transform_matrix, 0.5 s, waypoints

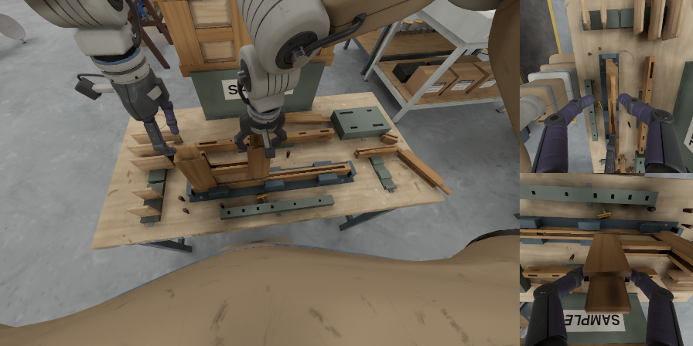R 391 -45 238, 20 3 -98, 0 100 3, 52, tips 0 -35 146, 0 34 147. L 378 147 312, 0 2 -100, 100 -1 0, 37, tips 0 27 146, 0 -26 146. Base. Camera 110 -8 609, 47 -7 -88, -13 -99 0
right matrix: -0.979 0.000 0.202 0.391 0.006 1.000 0.028 -0.045 -0.202 0.029 -0.979 0.238; gripper: 0.052; thumb: 0.000 -0.035 0.146; index: 0.000 0.034 0.147
left matrix: 0.010 1.000 0.003 0.378 1.000 -0.011 0.019 0.147 0.019 0.002 -1.000 0.312; gripper: 0.037; thumb: 0.000 0.027 0.146; index: 0.000 -0.026 0.146
base: 0.000 0.000 0.000

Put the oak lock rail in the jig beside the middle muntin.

right matrix: -0.979 0.000 0.203 0.391 0.006 1.000 0.028 -0.045 -0.203 0.028 -0.979 0.225; gripper: 0.037; thumb: 0.000 -0.025 0.144; index: 0.000 0.018 0.143
left matrix: 0.010 1.000 0.003 0.378 1.000 -0.010 0.020 0.147 0.020 0.003 -1.000 0.312; gripper: 0.036
